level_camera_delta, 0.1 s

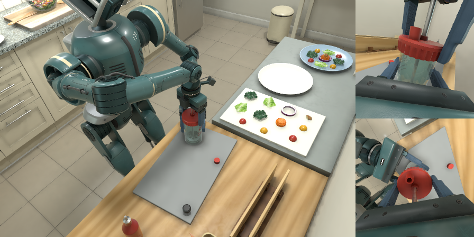R 5 713 717, 0 100 0, 67 0 -74, 81. L 5 768 706, -3 0 -100, -100 1 3, 71. Base. Camera 1715, -5 71 70, 100 7 0

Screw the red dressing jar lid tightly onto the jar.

R500501501500518500497 L500500500500500500484
